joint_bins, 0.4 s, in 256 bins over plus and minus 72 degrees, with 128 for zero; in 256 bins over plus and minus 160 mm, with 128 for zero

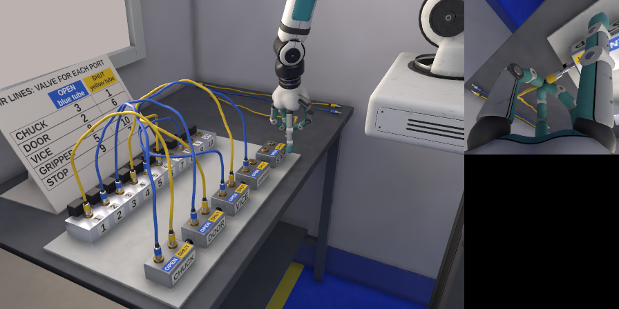R joints 15 38 128 -52 16 35, 430 -159 932, 0 -23 -97, 100 1 0, 4, tips 0 -9 134, 100 -32 140, 6 7 134, -6 9 134, -89 -29 145. Torso joints 840. Base. Camera 54 900 1442, 42 -77 -47, -88 -47 -1

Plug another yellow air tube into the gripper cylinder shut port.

127 135 126 107 126 154 0 128 127 128 130 127 127 128 129 128 127 128 128 125 127 126 128 128 128 128
